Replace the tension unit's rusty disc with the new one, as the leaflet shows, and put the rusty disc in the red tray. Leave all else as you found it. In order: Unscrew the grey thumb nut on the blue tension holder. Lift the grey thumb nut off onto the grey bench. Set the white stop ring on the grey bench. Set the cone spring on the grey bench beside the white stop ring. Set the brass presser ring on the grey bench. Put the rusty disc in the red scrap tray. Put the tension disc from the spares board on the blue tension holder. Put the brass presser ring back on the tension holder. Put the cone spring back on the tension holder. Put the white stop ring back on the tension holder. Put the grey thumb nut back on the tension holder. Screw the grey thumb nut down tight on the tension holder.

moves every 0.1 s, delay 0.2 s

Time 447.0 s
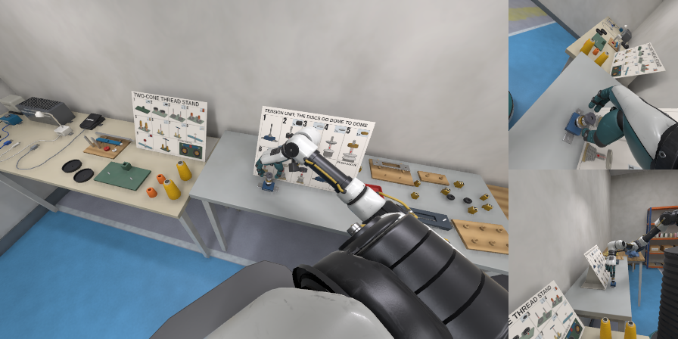C550 R513651372501600501403501524042t515518624i524575625m506575625r490540566l479540559e576611300 E468550

R499498499500476500500
R500498498500487500500
R501498497
R501498497500499499500
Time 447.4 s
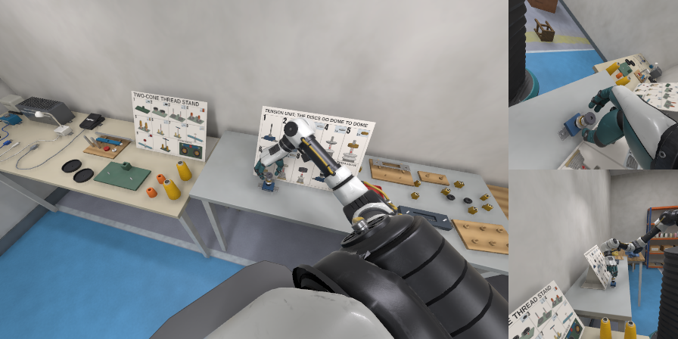C550 R512651372500600500402500479042t515518624i524575625m506575625r490540566l479540559e567612307 E468550

hold
hold
Rt500505500i500495500m500495500
hold
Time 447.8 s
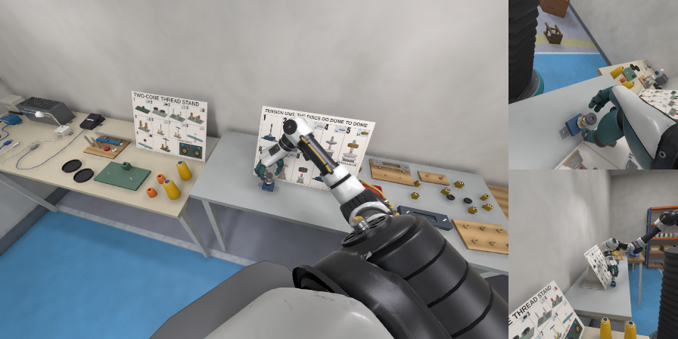C550 R513651371501600501403501474042t515518624i524575625m506575625r490540566l479540559e566612308 E468550

Ri500495500
Rt500504500i500495500m500495500
Rt500504500i500495500
Rt500504500i500495500m500495500
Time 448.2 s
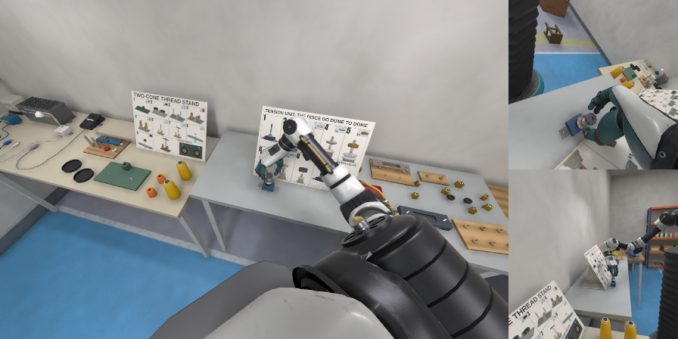C550 R513651371501600501403501474033t515523624i524571625m506571625r490540566l479540559e566612308 E468550

Rt500504500i500495500m500495500
Rt500504500i500495500m500495500
Rt500504500i500495500m501500500
Rt500501500i500499500m500499500
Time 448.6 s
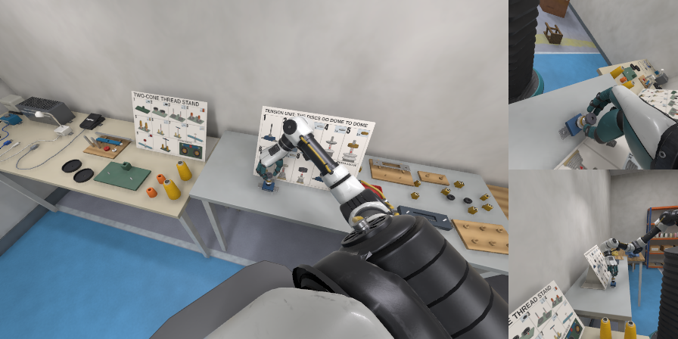C550 R513651371501600501403501474023t515527624i524564625m506565625r490540566l479540559e566612308 E468550

Rt500508498i499497499m500495498r500500499
Rt501515496i498494498m499492497r500500497l500500497
Ri499493498
Rt501515496i499492498m500491497r500500497
Rr500500497l501501498
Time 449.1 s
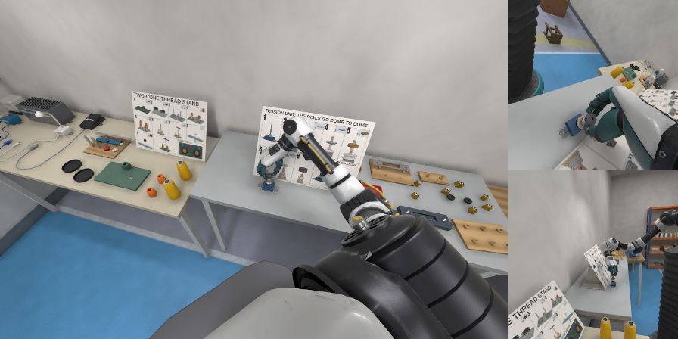C550 R513651371501600500403501474019t515530624i524562626m506564625r490540565l479540558e566612308 E468550

Rl501501498
Rr500500497l500501498
hold
R499499499500502500500r500501497l500500498
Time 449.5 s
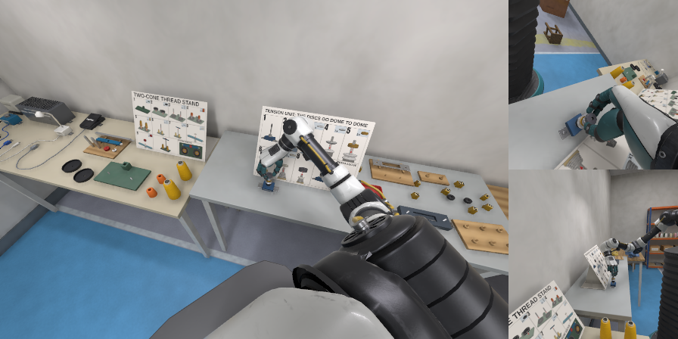C550 R513651371501600501403501474018t516530624i524561626m507564625r490540561l479540555e566612308 E468550

R499499499500505500500
R500498499500510500500l500501498
R500498499500515500500r499501498
R500499500500517500500
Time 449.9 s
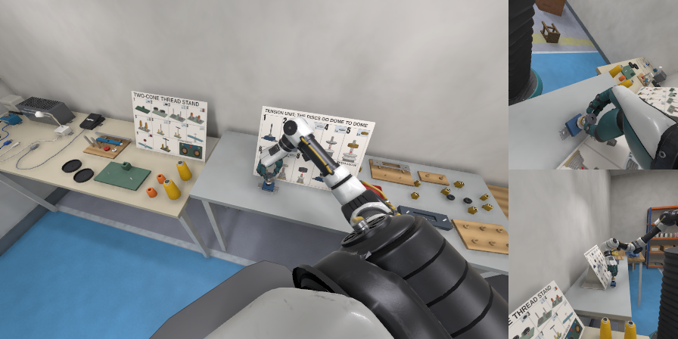C550 R513651371501600500402501479017t515530624i524561626m507564625r490541558l479541553e567612308 E468550

R499499500500518500500t502516495i498492497m499490496r500501499l500500499
R499499500501519500500t502519494i498491497m499489496r500502499
R499499500501519500500t502521493i498490496m499488495
R499499500500518500500
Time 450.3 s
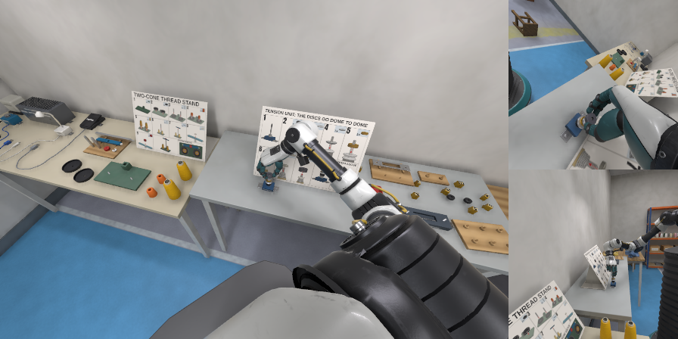C550 R513651371501600500400501502017t516530624i524561626m506564626r490542556l478542551e572610304 E468550

R500499500500518500500
R499499500500518500500t501520493
R499499500501519500500t500518494i498491497m500489496
R499499500500519500500t501520493i498490497m500488495
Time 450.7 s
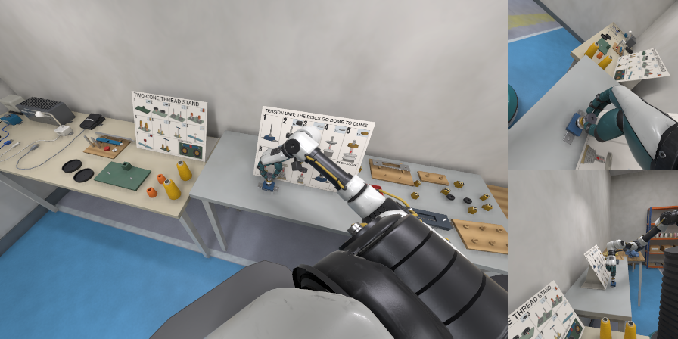C550 R513651371501600500404501527017t516531624i524561625m506564625r490543556l478542551e577610300 E468550

R500499500500518500500
R500499500500518500500
R499499500500519499500t500517494i499491497m499489496
R499500500500519499500t500519493i498489496m499488495
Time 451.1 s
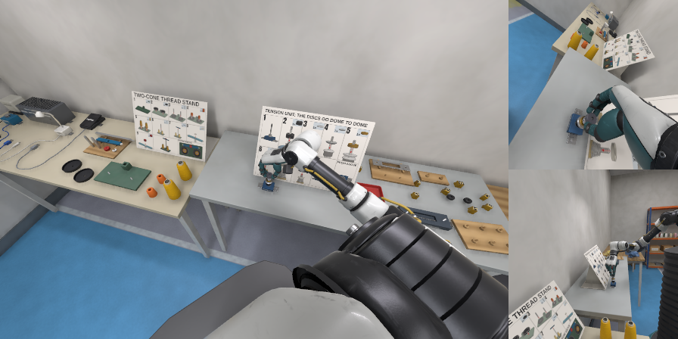C550 R513651371500600500414500550017t516531624i524562625m506564626r490543556l478542551e578611296 E468550

R500499500500518499500
R500499500501518500500t500518494i498491497m500489495
R500499500500519500500t500520493i498490497m500488495
R500499500500519499500
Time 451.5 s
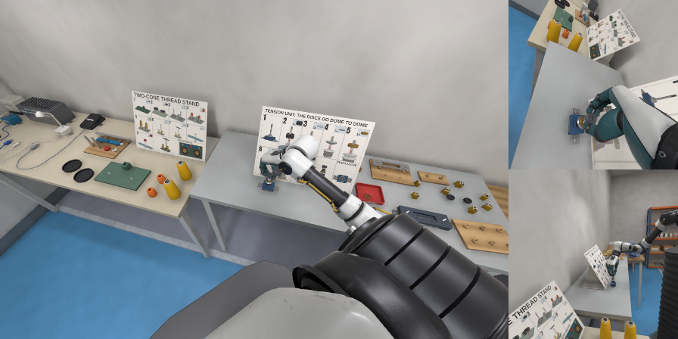C550 R513651371500600500429501571016t516531624i524561625m506563625r490543556l478542551e576616291 E468550

R500499500500518499500
R500499500500518499500
R500499500500518499500
R500499500500518499500
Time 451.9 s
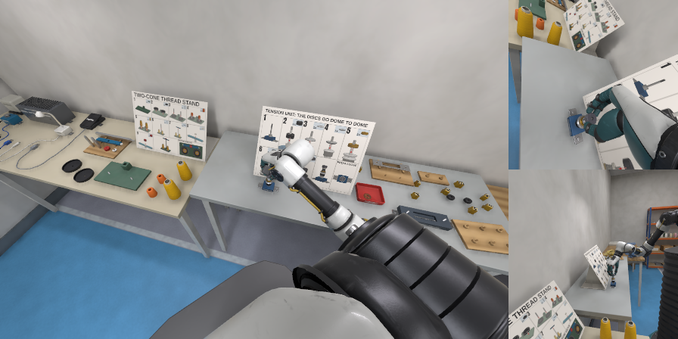C550 R513651371500600500449500586016t516531624i524561625m506563625r490543556l478542551e569622287 E468550

R500499499500519499500
R501499499500519499500
R501499499500518499500
R500499499500518499500t499519493
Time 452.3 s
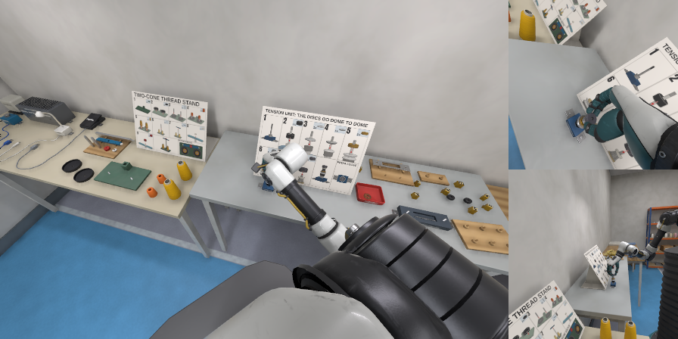C550 R512651371500600500473500596016t516531624i524561625m506563625r490543556l478542551e559628283 E468550

R500499499500518499500
R501499499500518500500
R501499499500518500500
R501499499499519499500
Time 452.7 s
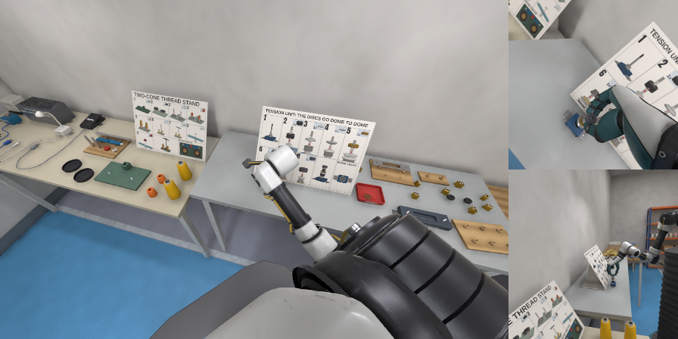C550 R512651371500600500498500600016t516531624i524561625m506563625r490543556l478542551e548632281 E468550

R500499499499519499500
R501499499500518499500
R501499499500518499500
R501499498499518499500
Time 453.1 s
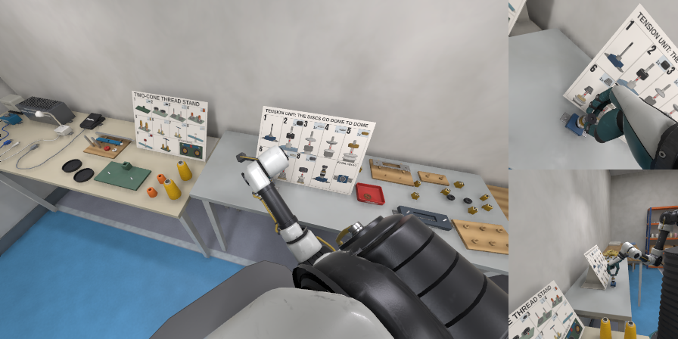C550 R512651371500600500523500597016t516531624i524560625m506563625r490543556l478542551e538634280 E468550

R501499498499519499500
R501499498500518500500
R501499498500518500500
R501499498499519500500t498520493i498491497
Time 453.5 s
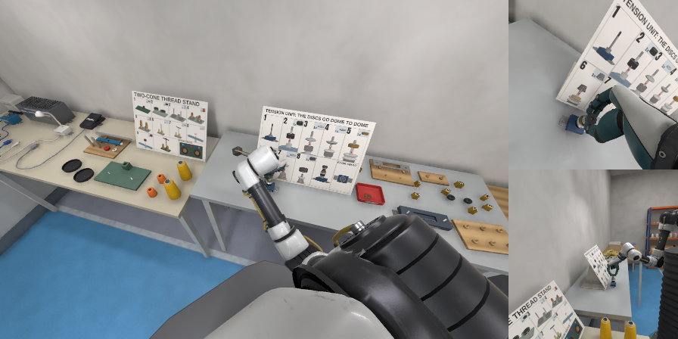C550 R512651371500600500547500588016t516530624i524560625m506563625r490543556l478542551e530634281 E468550

R501499498499519499500
R501499498499518499500
R501499498499518499500
R501499498499518500500
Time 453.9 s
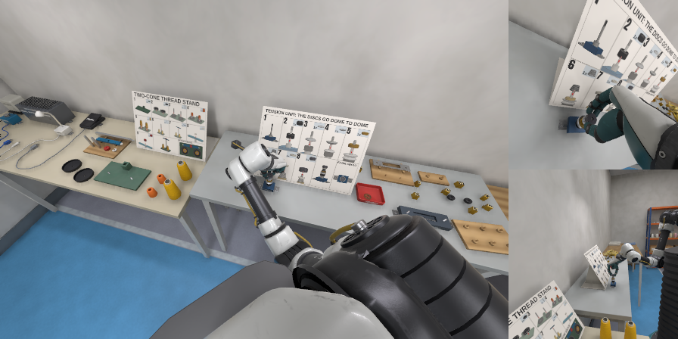C550 R512651371500600500568500573016t516530624i524560625m506563625r490543556l478542551e523633283 E468550

R501499498500518500500
R501499498500518500500
R500499497499518500500
R500498497499517500500
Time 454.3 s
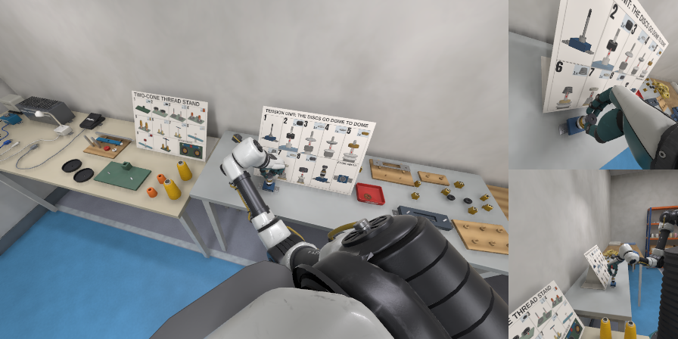C550 R512651372500600500584500555016t515530624i524560625m506563625r490543556l478542551e519631287 E468550

R500498497499513500500
R500498497499509500500
hold
hold
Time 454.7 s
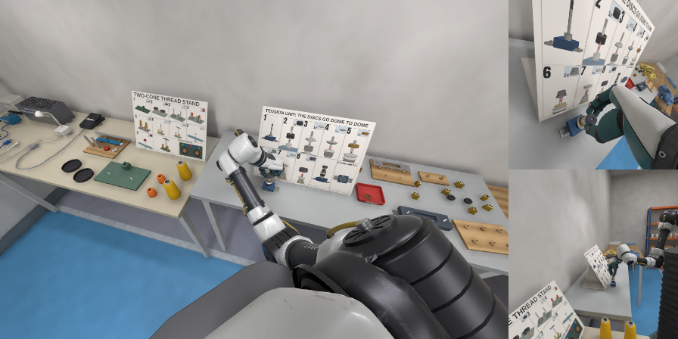C550 R512651372500600500593500536016t515530624i524560625m506563625r490543556l478542551e515629291 E468550

hold
Rt500510498i499496499m500494498
Rt499500500i500499500m500499500
Rt500498500i500502500m500502500
Rt500496500i500504500m500504500
Rt500490499i500513499m500510499r500499502l500499501
Rt500488499i500516499m500511499r500496503l501497503
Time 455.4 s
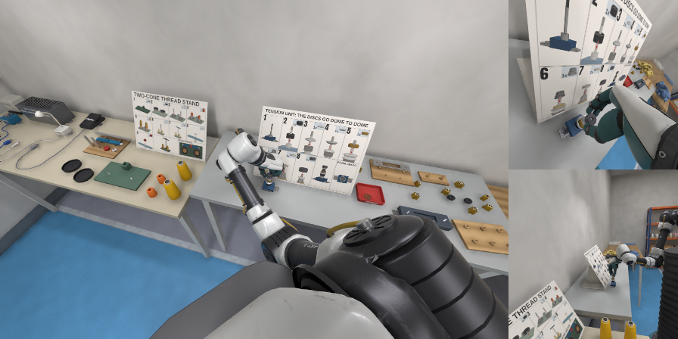C550 R512651371500600500594500534021t515528624i524562626m506565626r490543556l478542551e515629292 E468550

Rt500493500i499511500m500507500r500499505l501498505
Ri499503500r500499504
Rr500501505l500500502
Rt500501500l500500502
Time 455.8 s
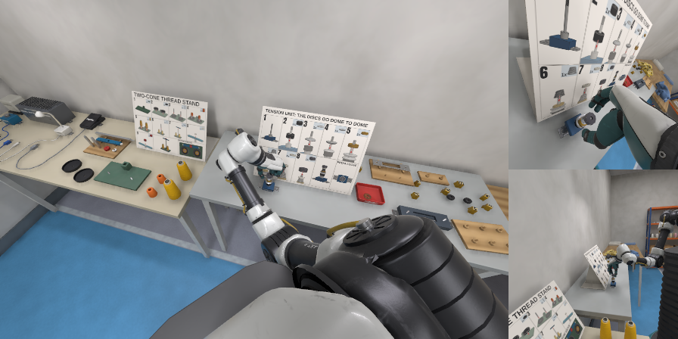C550 R512651371500600500594500534044t515517624i524577625m506575625r490541560l479539555e515629292 E468550

R500499499500496500500r500501503
R500499499500489500500r500500502l500500502
R500499499500478500500l500500502
R500498499500468500500r500499501
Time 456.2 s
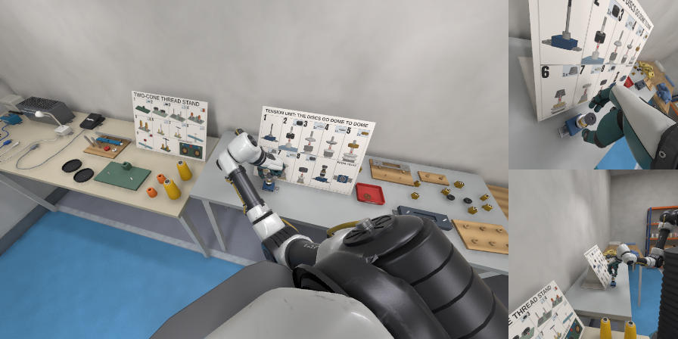C550 R512651372500600499593500537043t515518624i523575625m506575625r490541564l479539557e515629292 E468550

R500498498500462500500r500499501l501500502
R500499498501460500500
R500499499501460500500
R500499499500460500500
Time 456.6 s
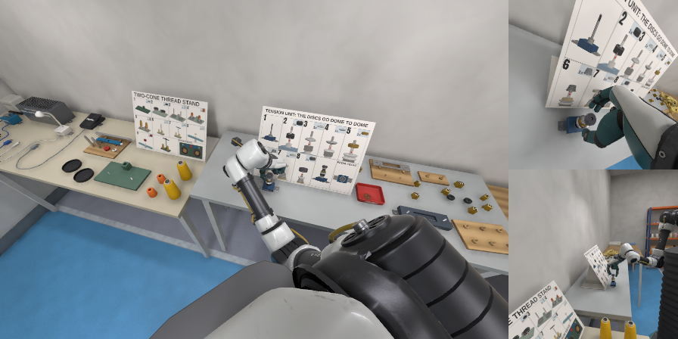C550 R512651371500600499568501573042t515518624i523575625m506575625r490540566l479539559e521632286 E468550

R499498499500460500500
R499498499500460501500
R499498499500460501500
R500498499500460500500
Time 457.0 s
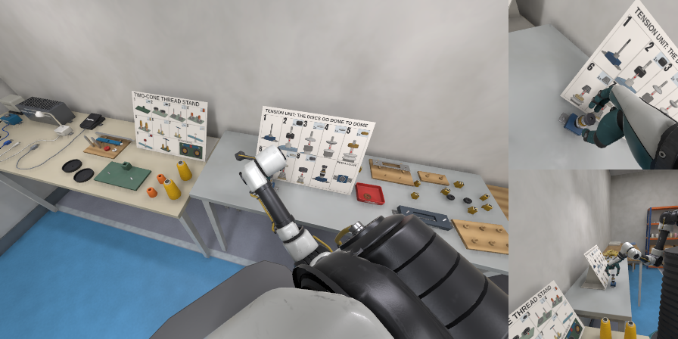C550 R513651372501600499519500598042t515518624i523575625m506575625r490540566l479539560e535634281 E468550

R499499499500460500500
R499499499500460501500
R499499499499460501500
R500499499499460501500
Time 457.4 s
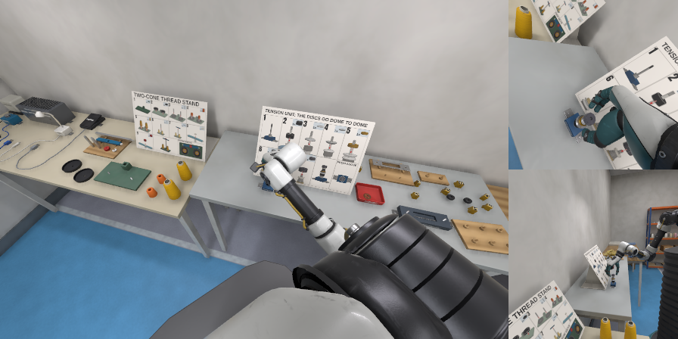C550 R513651372502600500465500594042t515518624i523575625m506575625r490540566l479539560e557629283 E468550

R500499500499460501500
R500498500500460501500
R499498501500460500500
R499498501499461500500
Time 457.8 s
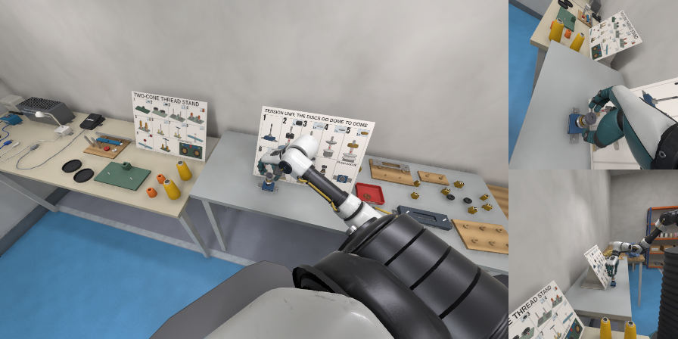C550 R512651371501600500421501561042t515518624i523575625m506575625r490540566l479539560e575616292 E468550

R499498500499460500500
R500498500499460500500
R499498500500464501500
R498498500500471501500
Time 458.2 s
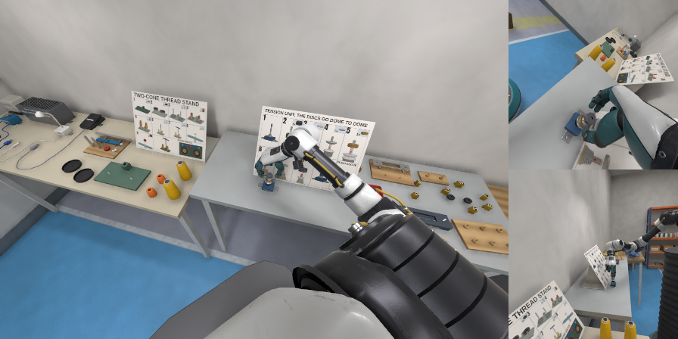C550 R512651372501600500401501510042t515518624i523575625m506575625r490540566l479539560e575611301 E468550

R500498499500481500500
R501498497
R501498496
hold
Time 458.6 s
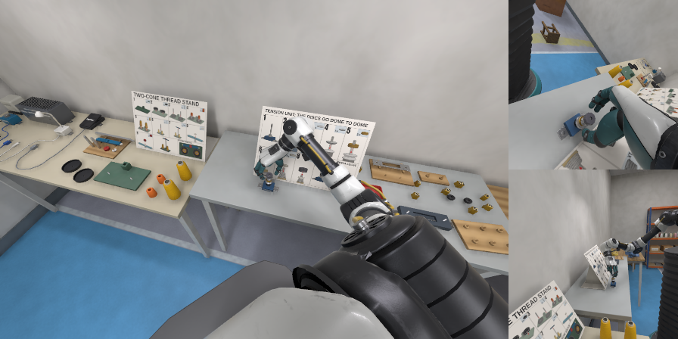C550 R512651372500600501403500475042t515518624i523575625m506575625r490540566l479539560e566612308 E468550

hold
hold
Rt500504501i500496501m500495500
hold
Rt500505500i500495500m500495500
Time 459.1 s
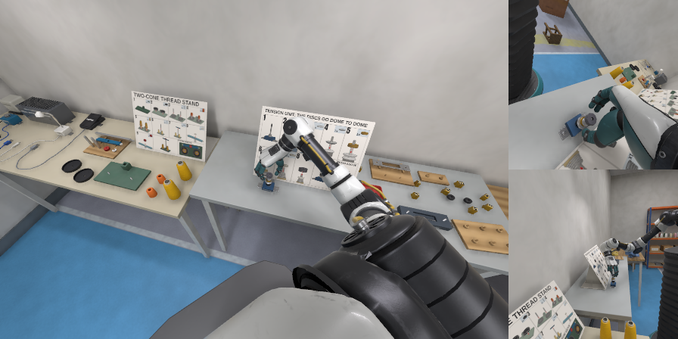C550 R513651371500600501403500475042t515518624i523575625m506575625r490540566l479539560e566612308 E468550

Rt500506500i500493500m500495500
Rt500506500i500493500m500495500
Ri500494500m500495500
Rt500505500i500493500m500494500
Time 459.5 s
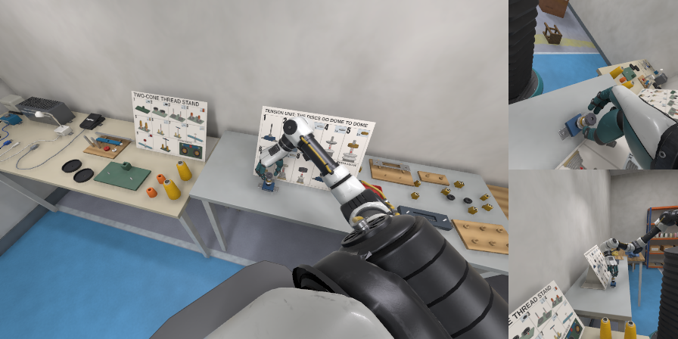C550 R513651371500600500403501475031t515523625i523569626m506569626r490540566l479539560e566612308 E468550

Rt500505500i500494500m500494500
Rt500503500i500494500m500499500
R500499499t500506498i500497498m500497498
Rt501514495i499494497m500493496r500500498l500500498
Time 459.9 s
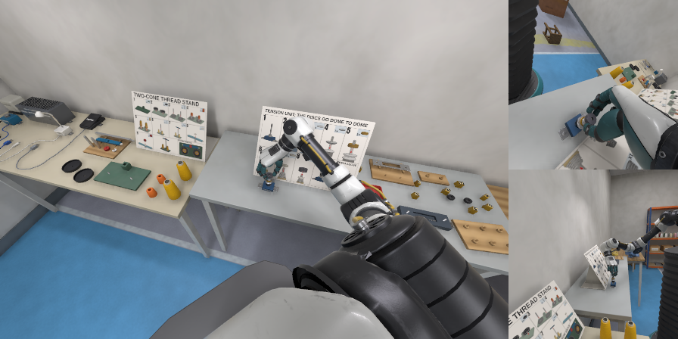C550 R513651371500600500403500475020t515528625i524562626m506564626r490540566l479539560e566612308 E468550

Rt502522492i498491496m500489495r500500497l500500497
Rt502522492i498489496
Rt502521493r500500497l501500497
Rm499489495r500500497
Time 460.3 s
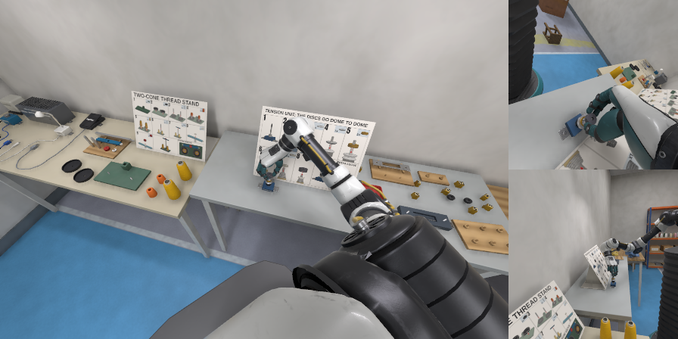C550 R513651371500600500403500475017t516530624i524561625m507564625r490540564l479539558e566612308 E468550

Rl501500498
Rr500500497l500500498
hold
R500498500500503500500r500501497l500500498
R500498500500507500500
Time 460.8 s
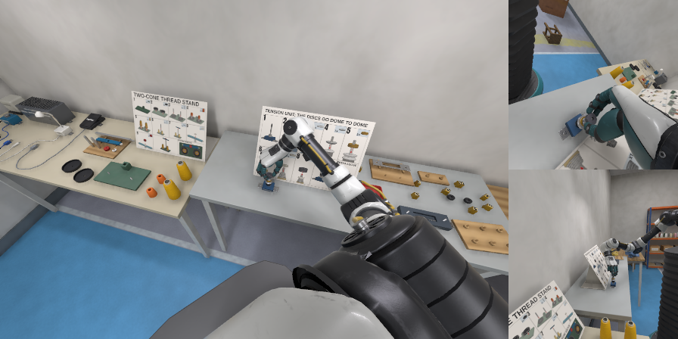C550 R513651371500600500403500475017t516530624i524561625m506563625r490540560l479539554e566612308 E468550

R500498500500513500500
R500498500500516500500r499501499l500501499
R500498499500518500500
R500499499500519500500
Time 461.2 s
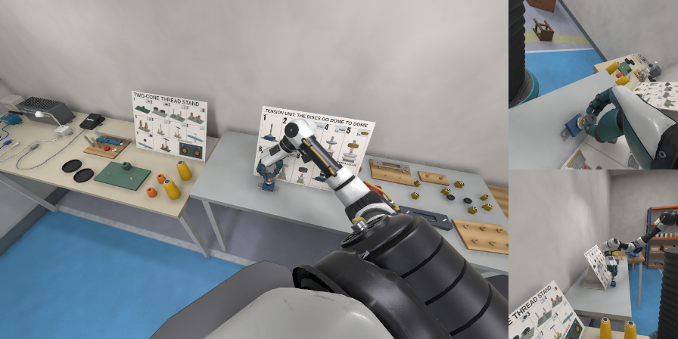C550 R513651371500600500401500486017t516530624i524561625m506564625r491541558l479539553e569611307 E468550

R499498500501519499500r500501499l500501499
R499498500501518499500
R499498500501519500500
R499498499500519500500
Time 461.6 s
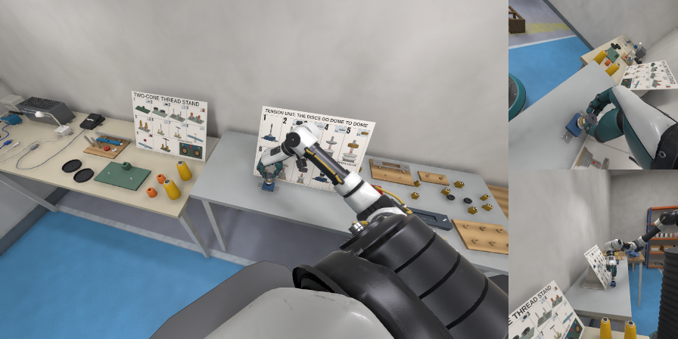C550 R513651371501600500401501511017t516530624i524561625m506564625r490542557l479541552e574610303 E468550

R499498499500519500500
R499499499500518500500
R499498499500518500500
R500498499500518500500
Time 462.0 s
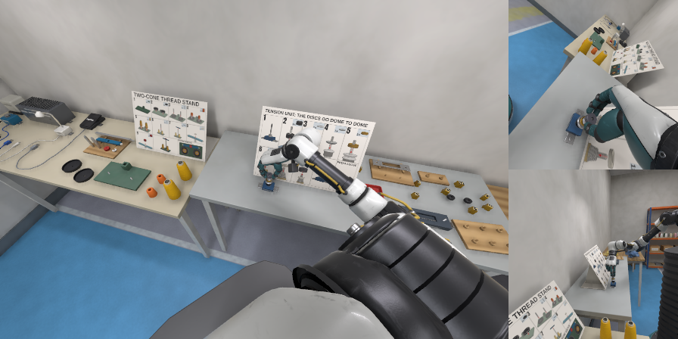C550 R513651371501600500407501537017t516530624i524561625m506564625r490542556l478541551e578610298 E468550

R499498499500518500500
R499498499501518499500
R500498499500519499500
R500498499500519500500
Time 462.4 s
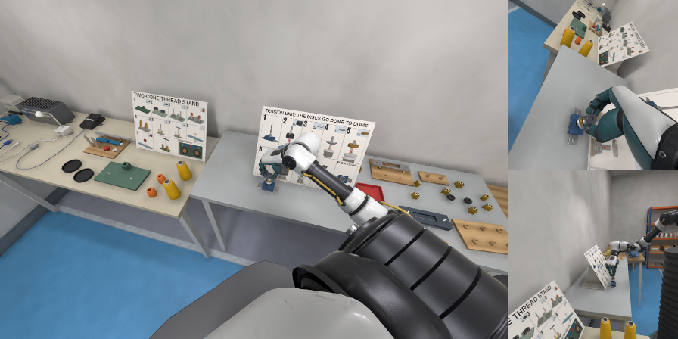C550 R512651371500600500419500558017t516530624i524561625m506564625r490542556l478541551e578613294 E468550

R500499499500518500500
R500499499500518499500
R500498499500518499500
R500498500500519499500
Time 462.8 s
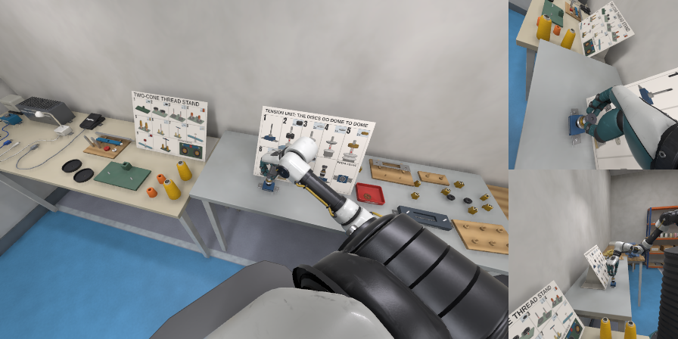C550 R512651371500600500436500577017t516531624i524561625m506564625r490542556l478541551e574618289 E468550

R500498499500519500500
R500498499500518500500
R500498499500518499500
R500498499500518499500
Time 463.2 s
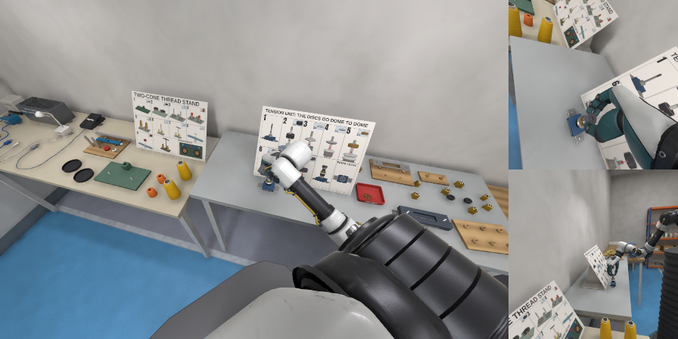C550 R513651371500600499458500591017t516531624i524561625m506564625r490542556l478541551e565625285 E468550

R500498499500518499500
R500499499500519499500
R500499499500519499500
R500499499500518499500t500520493r500501499l500501500
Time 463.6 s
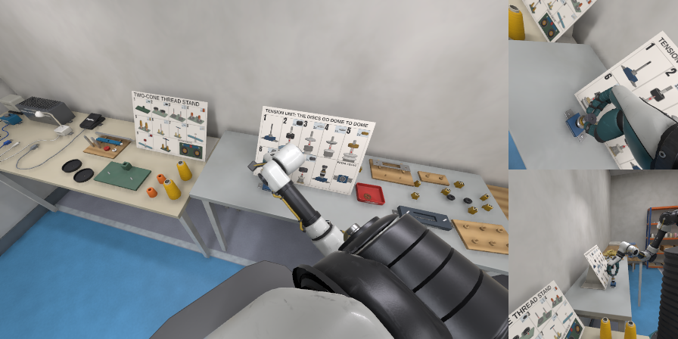C550 R512651371500600499482501598017t516531624i524561625m506564625r490542556l478541551e555630282 E468550

R500499499500518500500
R501499498500518500500t500517495i498490497m500490497
R501499499500518499500t500519494i498489497m500489496
R500499499500518499500t500520493i498489496
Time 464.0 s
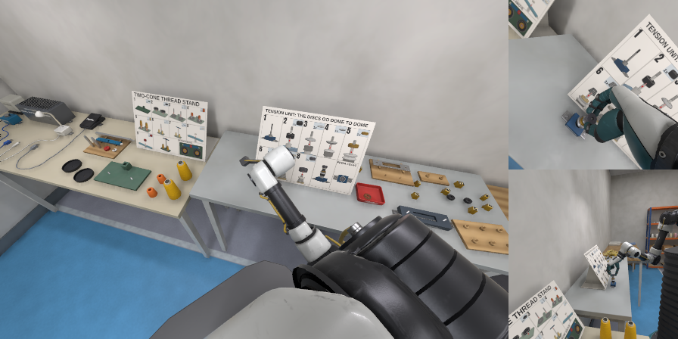C550 R512651371500600500507500600017t516531624i524561625m506564625r490543556l478542551e544633280 E468550

R500499499500519499500
R500499499500518500500
R500499499500518500500
R501499499500518500500
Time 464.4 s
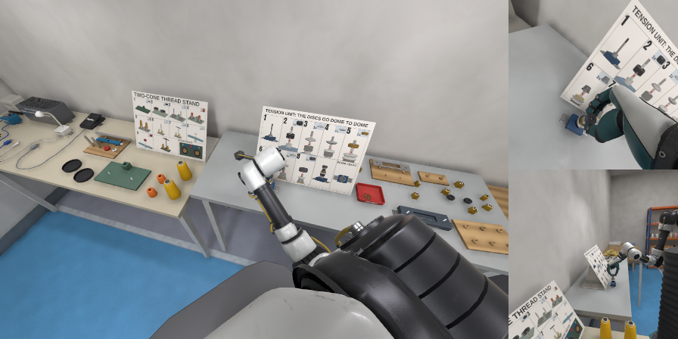C550 R512651371500600500532500595017t515530624i525560625m507564625r490543556l478542551e534634280 E468550

R500499499500519499500
R500499499499519499500
R500499499499518500500
R501499498500518500500
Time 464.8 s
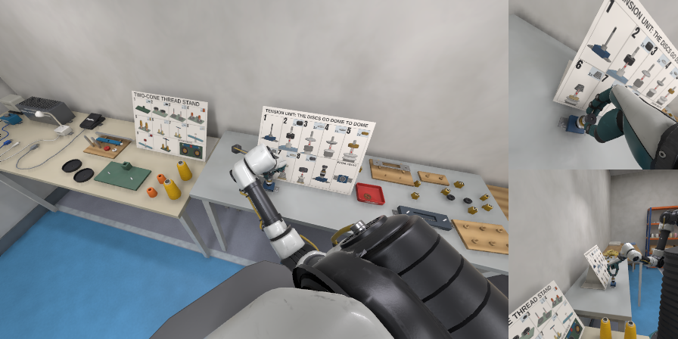C550 R512651371500600500555500583017t515530624i525560625m507564625r490543556l478542551e527634282 E468550

R501499498500518500500
R500499498500518500500
R500499499500519500500t502521493
R501499499500519500500
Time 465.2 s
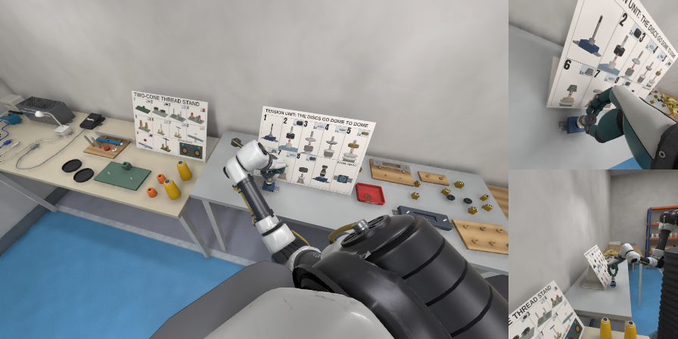C550 R512651371500600500574500567017t515530624i525560625m507564625r490543556l478542551e521632285 E468550

R501499498500518500500
R500498498500517500500
R500499498499515500500
R500499498499511500500
